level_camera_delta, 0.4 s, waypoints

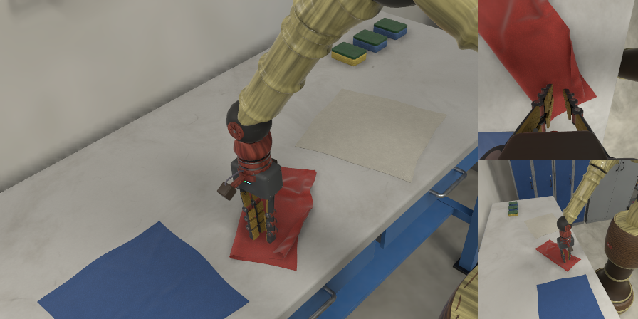R -16 834 777, 4 100 -4, 75 -6 -66, 23. Camera 868, -5 63 77, 100 8 0

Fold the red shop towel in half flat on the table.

R502513499501500501507
